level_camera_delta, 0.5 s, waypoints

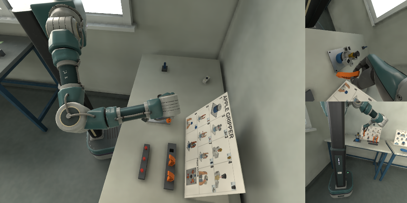R 74 661 455, 34 94 9, -33 3 94, 6, tips 16 30 124, 17 57 126, 7 45 62, -10 43 56, -22 41 51. Base. Camera 1653, -1 79 61, 100 1 0

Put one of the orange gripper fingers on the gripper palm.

R491471605498457499494t501509498i500492498m500499500r500499500l501499501 B500500500
